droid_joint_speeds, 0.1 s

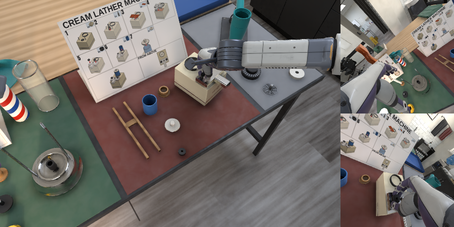R joints 106 51 -120 94 59 -56 76, 649 -325 136, 3 -1 -100, 94 -33 3, 16, tips 15 32 124, 24 61 125, 6 64 125, -10 43 56, -22 41 51. L joints 96 47 -57 101 71 -103 46, 564 234 408, 0 0 -100, -100 0 0, 96, tips 15 12 123, 21 -106 124, 4 -106 125, -13 -107 122, -28 -104 102. Torso joints 678. Camera 227 82 794, 45 -29 -84, -54 -84 0

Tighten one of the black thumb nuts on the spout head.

[-0.05, -0.21, 0.06, -0.08, -0.02, -0.52, 0.62, 0.99, 0.000, 0.000, 0.000, 0.000, 0.000, 0.000, 0.000, 0.000, 0.000, 0.000, 0.000, 0.000, 0.000, 0.000, 0.000, 0.00, 0.01, 0.00, 0.00, 0.00, 0.00, 0.00, 0.00, 0.000, 0.000, 0.000, 0.000, 0.000, 0.000, 0.000, 0.000, 0.000, 0.000, 0.000, 0.000, 0.000, 0.000, 0.000, 0.000]
